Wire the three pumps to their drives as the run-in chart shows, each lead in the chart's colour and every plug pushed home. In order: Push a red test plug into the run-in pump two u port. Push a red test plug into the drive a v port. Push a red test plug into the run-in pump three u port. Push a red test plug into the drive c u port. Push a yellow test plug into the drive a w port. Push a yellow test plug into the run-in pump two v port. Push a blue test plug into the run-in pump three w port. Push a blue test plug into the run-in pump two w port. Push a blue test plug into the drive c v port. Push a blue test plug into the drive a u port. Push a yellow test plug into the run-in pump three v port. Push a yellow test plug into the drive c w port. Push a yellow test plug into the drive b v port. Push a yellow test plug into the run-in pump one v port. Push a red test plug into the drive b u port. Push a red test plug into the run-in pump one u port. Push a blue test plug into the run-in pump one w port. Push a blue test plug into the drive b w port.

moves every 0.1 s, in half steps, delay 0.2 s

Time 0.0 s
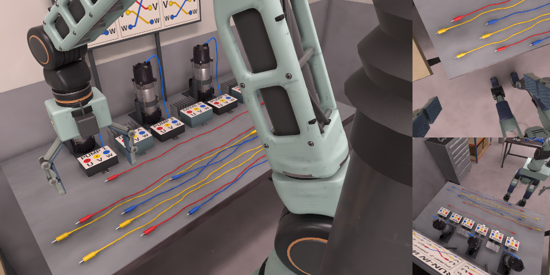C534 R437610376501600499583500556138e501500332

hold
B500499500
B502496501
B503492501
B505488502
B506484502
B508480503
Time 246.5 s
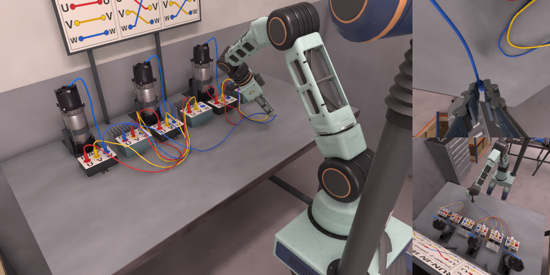C534 R552653514554583515495486599011e546552434

R420468514515526544500
R422472518517524543500
R423474522516524541500
R425476529515524544500
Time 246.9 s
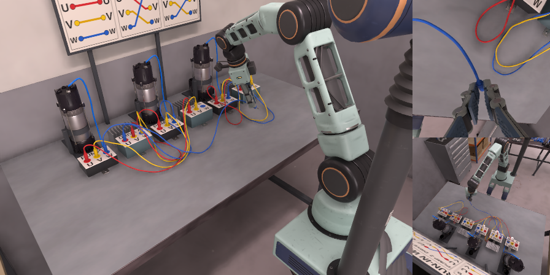C534 R534644517529594517520477595011e550548430

R427480535515524544500
R431482540517524543500
R433484546517524543500
R439490550516524541500
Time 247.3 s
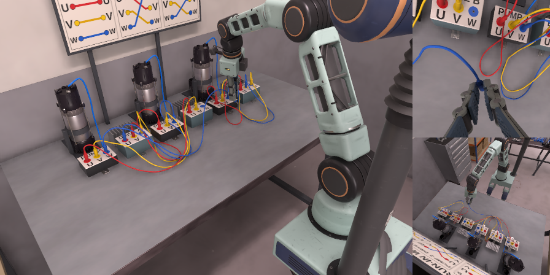C534 R518639523502597525545476586011e553547429

R440494554517524543500
R441500558517524543500
R446508558517524543500
R451538555518522540500
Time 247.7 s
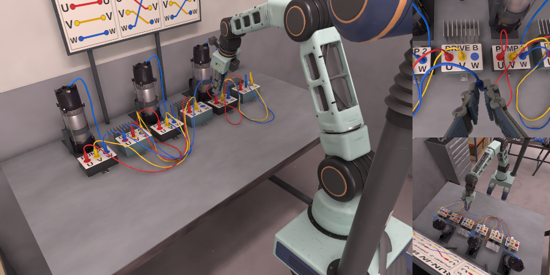C534 R504637533479590538566484573011e554548430

R461564547516520535500
R478576529510512522500
R491568511
R499540503
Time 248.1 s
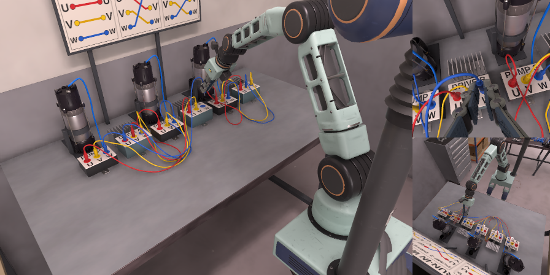C534 R493643545463576553580498560011e554551437

R499516498500500500500
hold
R500500500
hold
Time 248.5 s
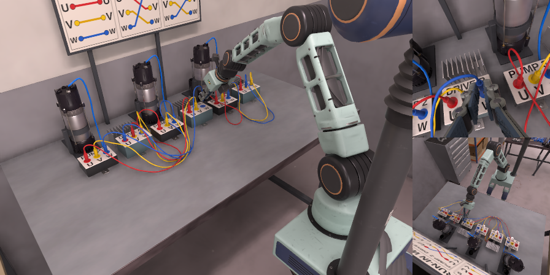C534 R492653546461574555581500558011e555555442

R500502500
R499506498501500497500
R499510498
R498512501
